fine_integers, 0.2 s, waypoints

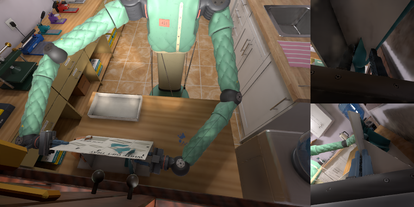R 883 -473 196, 0 100 0, 86 0 -50, 3. L 891 -121 132, -11 -99 -5, 99 -11 0, 33. Base. Camera 1025 19 868, -52 -10 -85, -11 99 -5
88270,-47324,19554,-14119,-8088,-8179,252,89078,-12149,13186,13271,11950,-12635,3334,0,0,0

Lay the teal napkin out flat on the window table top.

88202,-47282,19356,-14171,-8190,-8169,0,88870,-13449,13266,13270,11955,-12627,3334,6,-2,-3
